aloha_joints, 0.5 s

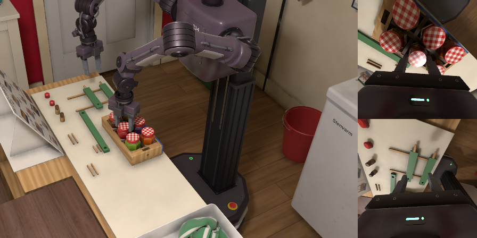R joints 119 78 -126 115 -74 10 17, 395 -329 138, 0 17 -98, -94 -34 -6, 55. L joints 118 4 -133 105 -44 18 -141, 422 19 102, 0 0 -100, -52 86 0, 49. Torso joints 691. Base. Camera 1030 1237 1280, -44 -63 -64, -85 53 7
[2.067, 0.066, -2.328, 1.833, -0.766, 0.315, -2.466, 0.44, 2.070, 1.356, -2.206, 2.016, -1.293, 0.171, 0.291, 0.50, 0.691, 0.000, 0.000, 0.000]

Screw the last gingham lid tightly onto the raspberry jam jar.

[2.047, 0.081, -2.306, 1.830, -0.796, 0.294, -2.333, 0.57, 2.070, 1.356, -2.206, 2.016, -1.293, 0.171, 0.291, 0.50, 0.691, 0.000, 0.000, 0.000]
